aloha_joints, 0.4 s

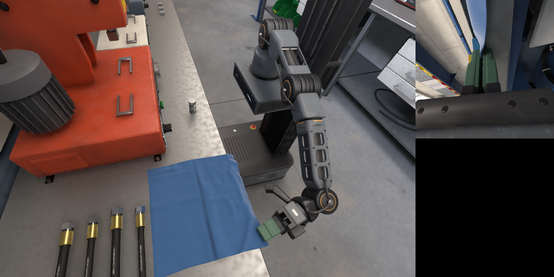R joints -80 88 32 -96 67 31, 347 656 4, 97 23 -11, -11 -2 -99, 2. Torso joints 504. Camera 525 728 578, -15 -58 -80, -97 24 1
[-1.401, 1.538, 0.562, -1.680, 1.172, 0.539, 0.02, 0.504]

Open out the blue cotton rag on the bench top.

[-1.394, 1.434, 0.670, -1.575, 1.100, 0.608, 0.00, 0.504]
